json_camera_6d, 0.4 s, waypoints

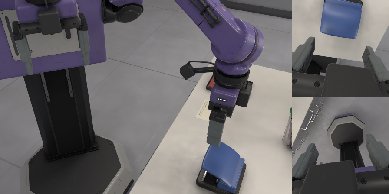R -168 -68 582, 0 79 62, -95 20 -25, 94. L 169 63 693, 0 79 61, -44 55 -71, 94. Camera 652, 0 -79 -62
{"right": {"position": [-0.168, -0.068, 0.582], "rotation": [0.322, 0.587, -0.743, -0.947, 0.197, -0.255], "gripper": 0.094}, "left": {"position": [0.169, 0.063, 0.693], "rotation": [0.898, 0.269, -0.348, -0.440, 0.553, -0.708], "gripper": 0.094}}

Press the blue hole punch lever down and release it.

{"right": {"position": [-0.168, -0.068, 0.582], "rotation": [0.322, 0.587, -0.743, -0.947, 0.197, -0.255], "gripper": 0.094}, "left": {"position": [0.169, 0.049, 0.682], "rotation": [0.898, 0.273, -0.345, -0.440, 0.555, -0.706], "gripper": 0.094}}
